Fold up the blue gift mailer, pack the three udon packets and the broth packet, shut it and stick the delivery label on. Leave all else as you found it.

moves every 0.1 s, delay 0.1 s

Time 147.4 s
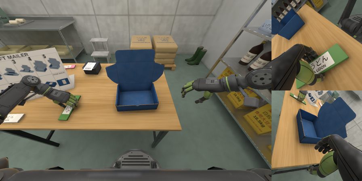C548 R568590319488599507414486550052t515513624i521580626m504580625r488581622l473583609e634548241 L389627331500600500400500508049t517482625i520418625m504418625r487418622l473422610e374572264 E500549

L502489500
L507478501500498500500t502458484i500527494
L524469503500488500500
L542465505500477500500
L554467506500472500500
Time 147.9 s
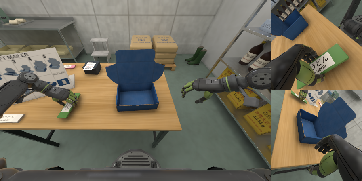C548 R569590319488599507414486550052t515513624i521580626m504580625r488581622l473583609e635548241 L394620331500600500400500500049t516483624i521420625m504419625r487419621l473424610e373569262 E500549

L558472507500471500500
L560476508500472499500
L561478509501473499500
L562481509501473499500
L563483509501473499500
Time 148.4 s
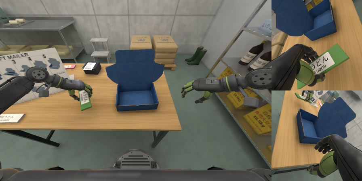C548 R568590319488599507414486550052t515513624i521580626m504580625r488581622l473583609e634548241 L424606336499600499413499451049t516483624i521420625m504419625r487419621l473424610e371566260 E500549

L563485509500474499500
L563486508500474499500e529516547
L563488509500474500500e538514554
L562490509501474500500
L563493509501474500500
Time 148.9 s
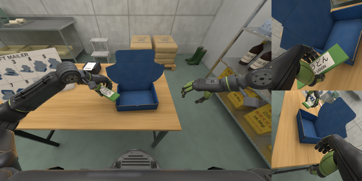C548 R568590319488599507414486550052t515513624i521580626m504580625r488581622l473583609e634548241 L458599341499600499447499415049t516483624i521420625m504419625r487419621l473424610e384574282 E500549

L564496509500474500500
L563500508500474500500
L560505507501475500500
L550510506501479500500
L536513504500485500500
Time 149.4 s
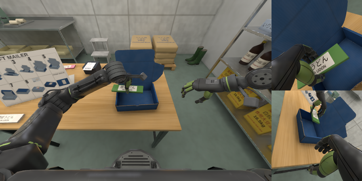C548 R568590319488599507414486550052t515513624i521580626m504580625r488581622l473583609e634548241 L492598346499600500492500400049t516483624i521420625m504419625r487419621l473424610e420578306 E500549

L518509502500492499500
hold
L499500499
L499499499500500500500t502458484r501504500
hold
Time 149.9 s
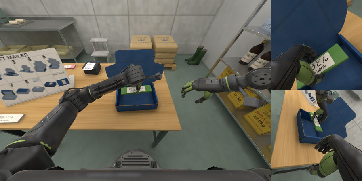C548 R568590319488599507414486550052t515513624i521580626m504580625r488581622l473583609e634548241 L502602347500600500506500400049t516483624i521420625m504419625r487419621l473424610e432580309 E500549

L499502499
L499518499e497506497
L499535499e496514492
L499543499500499500500e496519489
L499543498e497519489
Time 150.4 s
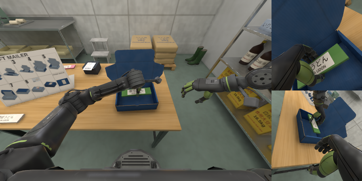C548 R568590319488599507414486550052t515513624i521580626m504580625r488581622l473583609e634548241 L502610347500600500506500400049t516483624i521420625m504419625r488419622l473424610e431583307 E500549

L499533498e498514492
L499521499t501467491i499520497m500512498r500503500
L500509499t500488498i499507499m500504499r500501500
L499502499t500501500i500499500m500499500r500499500l500499500
Lt500503500i500497500m500497500r500497500l500496500
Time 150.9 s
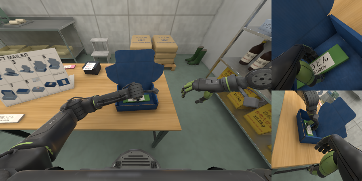C548 R568590319488599507414486550052t515513624i521580626m504580625r488581622l473583609e634548241 L502626347499600500507500400050t515484624i521419626m504419625r488419622l473424610e430590303 E500549

Lt500504500i501495500m500495500r500495500l500494500
Lt500514499i500488500m500487500r500488500l500489500
Lt500511500i500491500m500492500r500493500
Lt500506500i499498500m500499500r500498500
Li500503500l500497499
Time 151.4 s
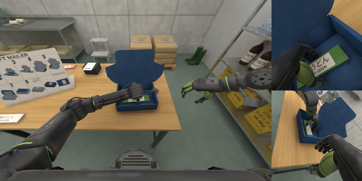C548 R568590319488599507414486550052t515513624i521580626m504580625r488581622l473583609e634548241 L502626347500600500507500400073t515496624i521408626m504408625r488408622l472412610e430590303 E500549

Li500503500
Lt500499500
hold
hold
Rt500495500i500505500m500505500r500505500l500503500 L500478499
Ri500506500m500506500r500506500l500505500 L499456498
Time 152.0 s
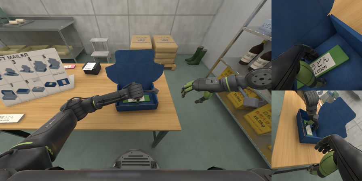C548 R568590319488599507414486550052t515513624i521580626m504580625r488581622l473583609e634548241 L502626347499600500507500400070t515496624i521411626m504411625r488410622l472411609e430590303 E500549

Rt500491500i500509500m500509500r500509500l500506499 L493441494
Rt500495500i500504500m500505500r500504500l500504499 L483439489500502500500m500499500l500497499e490473511
Rt500491500i500508500m500509500r500508500l500506498 L465451482502513500500
Rm500506500 L449466476504525499500t500501500i500499500r500499500
L439478475504529499500
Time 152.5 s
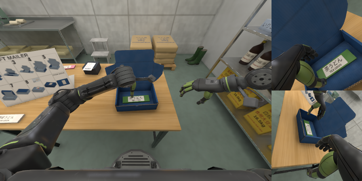C548 R568590319488599507414486550075t515502624i521592626m504592625r488592622l473592608e633548241 L492598341500600502494502400070t515496624i521411626m504410625r488410622l472408608e423580307 E500549

Rl500502500 L436483478504529499500t500502500i500498500m500498500r500498500l500499499
L434487483504530499500
Rl500502499 L432490485503530498500t500503500i500497500m500497500r500497500l500497499
L435494477502529498500e438474416
L441498467502528498500e453463415
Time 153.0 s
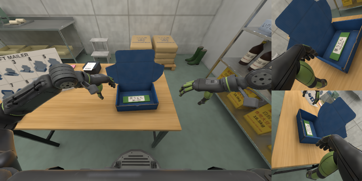C548 R568590319488599507414486550080t515499624i521594626m504594625r488595622l473593608e634548241 L458590332505600508443510418076t515498624i521408626m504408625r488407622l473408608e382572278 E500549

L447500468501527498500t500502500i500498500m500498500r500498500l500497499
L450500479501525498500t500502500m500498500l500498499
L461500490501520498500
L480500497
hold
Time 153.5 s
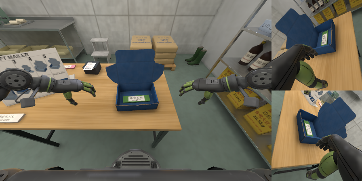C548 R569590319488599507414486550081t515499624i521594626m504594625r488595622l473593608e634548242 L434590320511599507414514451081t515501624i521406626m504405625r488405622l473406607e366552245 E500549

L499500501500500500500
hold
hold
E506498
E527493
E559486
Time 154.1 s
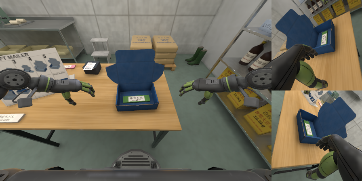C548 R569590319488599507415486550081t515499624i521594626m504594625r488595622l473593608e634548241 L434590320512599507414514451081t515501624i521406626m504405625r488405622l473406607e366551245 E500549

E593478
E620471
E634467
E633467
E618471
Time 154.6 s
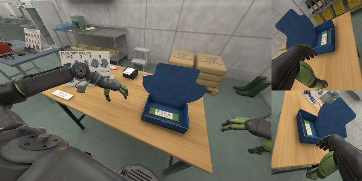C541 R601592275493599512447486584081t515499624i521594626m504594625r488595622l473593608e623551176 L482592339514599501401514497081t515501624i521406626m504405625r488405622l473406607e387553304 E528542

E589479
E553487
hold
hold
hold
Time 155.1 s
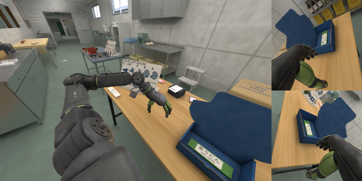C535 R611594225499599514490486598081t515499624i521594626m504594625r488595622l473593608e587553126 L532595335513599495410514540081t515501624i521406626m504405625r488405622l473406607e431555344 E554536

hold
hold
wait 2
B500503500
B500507500
B500512500
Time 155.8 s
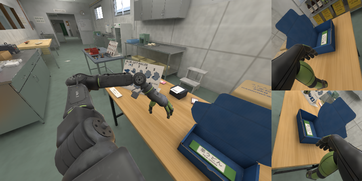C535 R610594224499599514490486599081t515499624i521594626m504594625r488595622l473593608e586553126 L533594335513599495410514541081t515501624i521406626m504405625r488405622l473406607e432555345 E554535

B500517500
B499522500
B499526500
B499530500
B500535500
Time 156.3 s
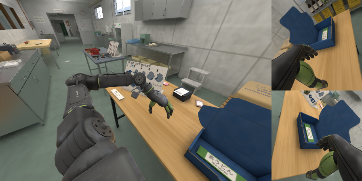C535 R610594224499599514490486599081t515499624i521594626m504594625r488595622l473593608e587553124 L533595335513599495410514541081t515501624i521406626m504405625r488405622l473406607e433555344 E554535

B500539500
B499543500
B499547500
B499550500
B499553500
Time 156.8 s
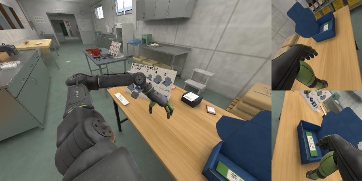C535 R610594224499599514490486599081t515499624i521594626m504594625r488595622l473593608e587553124 L533595335513599495410514541081t515501624i521406626m504405625r488405622l473406607e433555343 E554535

B499556500
B499560500
B499562500
B499564500
B499566500
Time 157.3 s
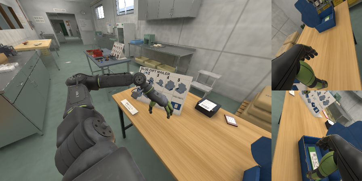C535 R610594224499599514490486599081t515499624i521594626m504594625r488595622l473593608e588553123 L533595334513599495410514541081t515501624i521406626m504405625r488405622l473406607e434555342 E554535

B499568500
B498570500
B498570500
B499570499
B499571499
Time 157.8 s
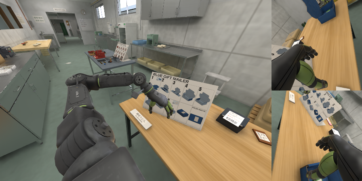C535 R611594224499599514490486599081t515499624i521594626m504594625r488595622l473593608e588553122 L533595334513599495410514541081t515501624i521406626m504405625r488405622l473406607e434555342 E554535

B499572500
B499571500
B499570500
B498569500
B498568500
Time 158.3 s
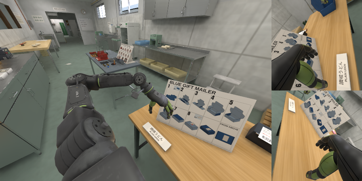C535 R611594224499599514490486599081t515499624i521594626m504594625r488595622l473593608e588553122 L533595334513599495410514541081t515501624i521406626m504405625r488405622l473406607e434555342 E554535

B499566500
B499565500
B499563500
B499560500
B499557500
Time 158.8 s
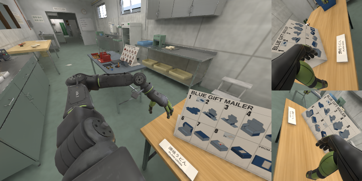C535 R611594224499599514490486599081t515499624i521594626m504594625r488595622l473593608e588553122 L533595334513599495410514541081t515501624i521406626m504405625r488405622l473406607e434555342 E554535

B499554500
B499551500
B499547500
B499543500
B499539500
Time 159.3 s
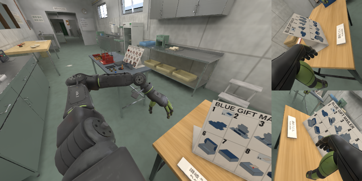C535 R611594224499599514490486599081t515499624i521594626m504594625r488595622l473593608e588553123 L533595334513599495410514541081t515501624i521406626m504405625r488405622l473406607e434555343 E554535

B500536500
B500532500
B499527500
B499522500
B500518500
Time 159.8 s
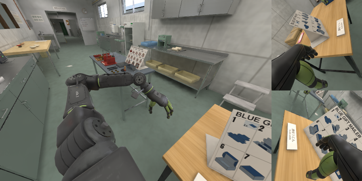C535 R611594224499599514490486599081t515499624i521594626m504595625r488595622l473593608e587553124 L533595334513599494410514541081t515501624i521406626m504405625r488405622l473406607e433555343 E554535

B500513500
B500508500
hold
B500504497
B499510491
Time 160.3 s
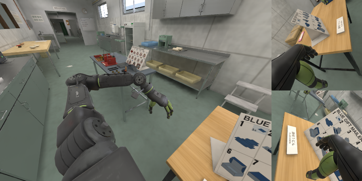C535 R611594224499599514490486599081t515499624i521594626m504595625r488595622l473593608e586553125 L533595334513599495410514541081t515501624i521406626m504405625r488405622l473406607e432555344 E554535

B499518484
B499526478
B499534472
B500541466
B500547461
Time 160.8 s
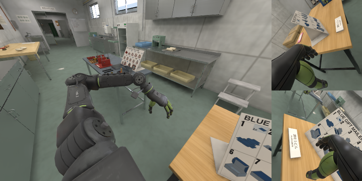C535 R610594225499599514490486599081t515499624i521594626m504595625r488595622l473593608e588553126 L532595335513599495410514541081t515501624i521406626m504405625r488405622l473406607e431555343 E554535

B500553456
B499557452
B500561449
B500564447
B500566445
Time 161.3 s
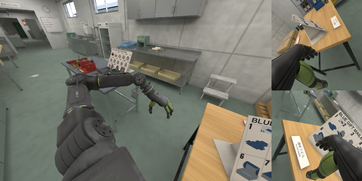C535 R610594224499599514490486599081t515499624i521594626m504595625r488595622l473593608e590553125 L533594335513599495410514541081t515501624i521406626m504405625r488405622l473406607e432555341 E554535

B500567444
B501568444
B501566445
B500564446
B500561448
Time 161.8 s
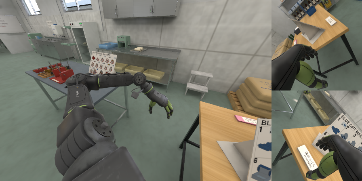C535 R611594224499599514491486599081t515499624i521594626m504595625r488595622l473593608e591553124 L533595334513599495410514541081t515501624i521406626m504405625r488405622l473406607e432555341 E554535

B500558451
B500553456
B499548461
B499541465
B499535470
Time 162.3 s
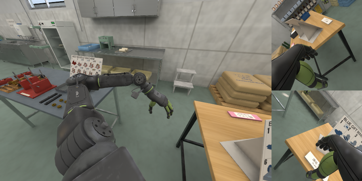C535 R611594224499599514490486599081t515499624i521594626m504595625r488595622l473593608e589553124 L533595334513599494410514541081t515501624i521406626m504405625r488405622l473406607e432555342 E554535

B500528477
B500520483
B500512490
B500505495
B502504494
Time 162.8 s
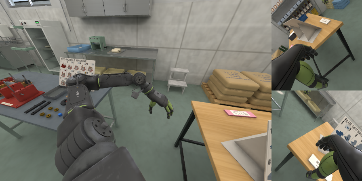C535 R611594224499599514490486599081t515499624i521594626m504595625r488595622l473593608e586553124 L533595334513599494410514541081t515501624i521406626m504405625r488405622l473406607e433555344 E554535

B505509487
B509517477
B512524468
B516530460
B520535452
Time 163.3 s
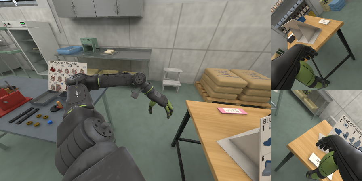C535 R610594225499599514490486599081t515499624i521594626m504595625r488595622l473593608e588553126 L533594335513599495410514541081t515501624i521406626m504405625r488405622l473406607e430555343 E554535

B523540444
B526544438
B529549431
B531552427
B532555423
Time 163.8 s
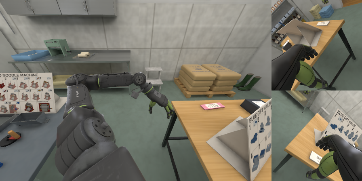C535 R611594224499599514490486599081t515499624i521594626m504595625r488595622l473593608e589553125 L533594335513599495410514541081t515501624i521406626m504405625r488405622l473406607e429555340 E554535

B533556421
B534557419
B535558418
B535558418
B534556420
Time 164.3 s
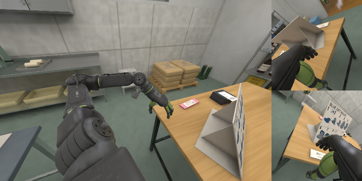C535 R611594224499599514490486599081t515499624i521594626m504595625r488595622l473593608e590553125 L533594335513599495410514541081t515501624i521406626m504405625r488405622l473406607e429555339 E554535

B533554423
B532552426
B529549431
B526546437
B523541443
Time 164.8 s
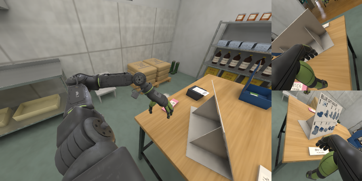C535 R611594224499599514490486599081t515499624i521594626m504595625r488595622l473593608e589553124 L533595334513599494410514541081t515501624i521406626m504405625r488405622l473406607e430555340 E554535

B520536450
B517530458
B513524467
B510518475
B506512484
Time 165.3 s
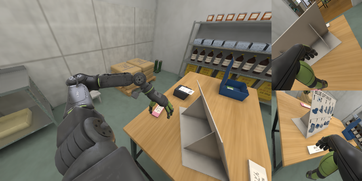C535 R611594224499599514490486599081t515499624i521594626m504595625r488595622l473593608e587553124 L533595334513599494410514541081t515501624i521406626m504405625r488405622l473406607e431555342 E554535

B503505493
L500498498500500500500
L500498498
L500499499
hold
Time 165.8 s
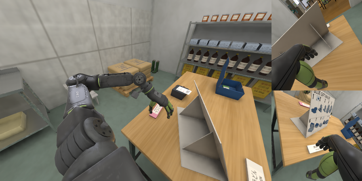C535 R610594224499599514491486599081t515499624i521594626m504595625r488595622l473593608e586553126 L533594335513599495410514541081t515501624i521406626m504405625r488405622l473406607e432555345 E554535

hold
hold
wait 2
E494502
E473506
E441511
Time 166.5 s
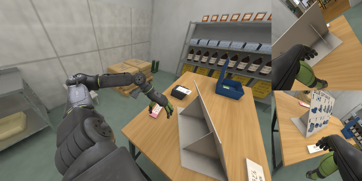C535 R610594225499599514490486599081t515499624i521594626m504595625r488595622l473593608e586553126 L532595335513599494410514541081t515501624i521406626m504405625r488405622l473406607e431555345 E554536

E407517
E380522
E366526
E367526
E382523
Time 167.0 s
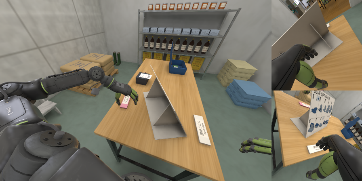C540 R600592277492599512446486583081t515499624i521594626m504595625r488595622l473593608e624551179 L480593339514599501401514494081t515501624i521406626m504405625r488405622l473406607e386553301 E527541

E411517
E447510
hold
hold
hold
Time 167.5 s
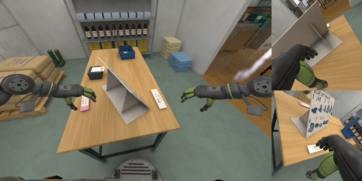C545 R569591318488599507415486550081t515499624i521594626m504595625r488595622l473593608e634549239 L434591320512599507414514452081t515501624i521406626m504405625r488405622l473406607e366552245 E501546

hold
hold
hold
R491503516500492499500e496530529 L490503512499502501500
R481506532499484498500e487550559 L480506525499503503500
R474509543499480496500e478541572 L475508533498504503500
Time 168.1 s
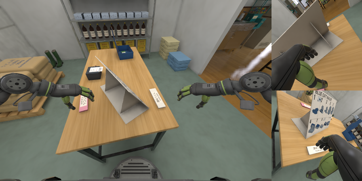C545 R566592323488599506410487542081t515499624i521594626m504595625r488595622l473593608e634554246 L430592323511599506413513452081t515501624i521406626m504405625r488405622l473406607e366554246 E500546

R470510549499477495500e466531577 L471509538498505504500
R466510554499473495500e452523583 L467511541498506505500
R464511553499472495500 L466512542498506505500
R466513550500472495500 L467514540498506505500
R472523541500477496500 L472524533499505505500
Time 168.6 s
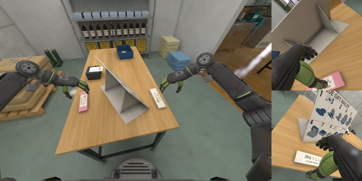C545 R549597349496600500400496497081t515499624i521594626m504595625r488595622l473593608e613570286 L414598343504600501408504461081t515501624i521406626m504405625r488405622l473406607e373568263 E500546

R479533531500483497500 L478536525500503504500
R489539517501491498500 L488539514
R496539506 L496535504
R501526500 L500520499500500501500
L501506499
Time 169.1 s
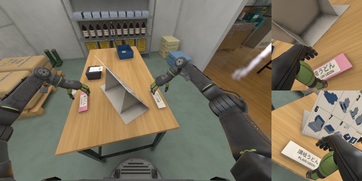C545 R542615361500600499403500476081t515499624i521594626m504595625r488595622l473593608e592573302 L406616352501600500406500465081t515501624i521406626m504405625r488405622l473406607e381575273 E500546

hold
hold
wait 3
R502499499 L502497499
hold
hold
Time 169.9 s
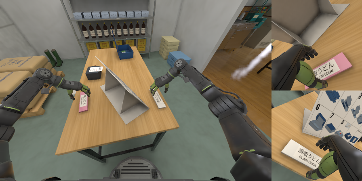C545 R542616361500600500403500476081t515499624i521594626m504595625r488595622l473593608e592574302 L406617352500600500406500465081t515501624i521406626m504405625r488405622l473406607e381576274 E500546

hold
R499516496500499500500 L498516500500501500500
R498531493500498500500 L496532501500503500500
R498533494500498500500 L498533501
R500523497 L500522500
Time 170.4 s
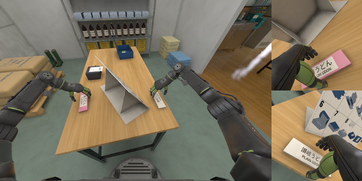C545 R541623360500600500403500475081t515499624i521594626m504595625r488595622l473593608e591578301 L405623353500600499406500467081t515501624i521406626m504405625r488405622l473406607e382578275 E500546

R501511498 L501510499
R501503498 L501504498
L501504499500500501500
hold
Rt501500500m501501501 Lm499499501
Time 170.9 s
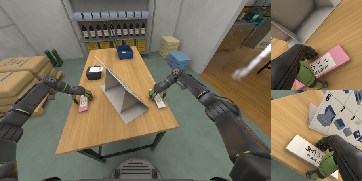C545 R541629360499600500403499474081t514499624i521594626m503595625r488595622l473593608e590580301 L405629354500600501406501467081t515502624i521406626m505406625r488405622l473406607e384580275 E500546

R501502499t501503500i500497500m501497501r500497500l499500500 Lt500496501i500503500m499502501r500503500l499500500
R501500499t501510501 L500501498t500489501i500504500m500503500
R501499499t501522501i500491501m501493501r500495500l499498501 L500498499t501477500i499510501m500506500r500505500l500503501
R500499499t502538496i500483500m500488499r500495500l500498501 L500498499t502462496i499517500m500511499r500504500l500502501
Rt503546490i499477498m500486498 Lt503455490i499523498m500514499r500506500l500503501
Rt503536489i499481497m500488498r500495500l500497500 Lt503465489i500520497m500513499r500506500l499504500
